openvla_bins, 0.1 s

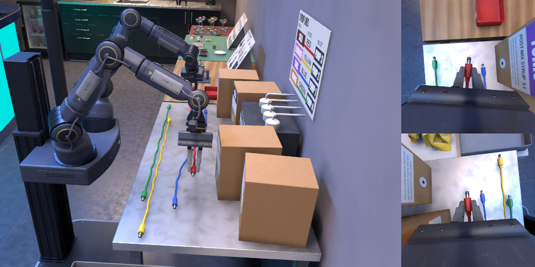R -23 115 1168, -7 100 4, -100 -7 3, 17. L -36 -239 1852, 4 61 79, 98 12 -15, 17. Base. Camera 779, 4 -89 -46

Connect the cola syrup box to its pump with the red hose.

125 122 127 129 116 124 0 128 123 124 128 137 134 0 128 128 128
